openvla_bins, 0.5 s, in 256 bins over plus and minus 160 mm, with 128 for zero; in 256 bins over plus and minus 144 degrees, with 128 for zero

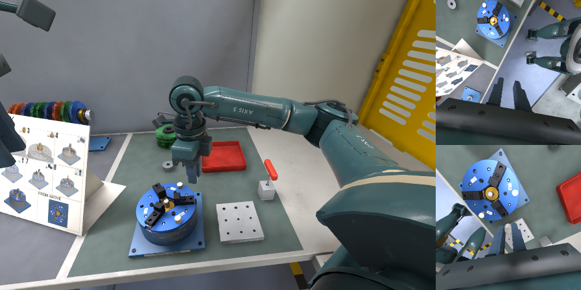R -59 76 499, 0 83 56, 23 -55 80, 15. L -248 5 231, 0 82 57, 37 53 -76, 22. Base. Head -37 34. Camera 515, 0 -82 -57

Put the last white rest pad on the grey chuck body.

35 150 125 128 128 128 0 128 128 128 128 128 128 51 128 128 128 128 128
